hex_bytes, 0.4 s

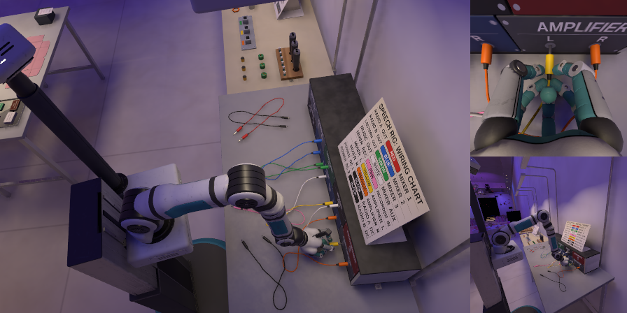R 198 1339 396, 67 74 4, -56 54 -63, 21, tips 0 -24 147, 23 -8 147, 6 8 143, 12 -17 93, -9 -3 142. Base. Camera 2225, -11 84 53, 99 13 0

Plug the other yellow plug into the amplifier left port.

81E7ED802800800800E468008008008008008007977CA7B880080080085D81C7C5800800800
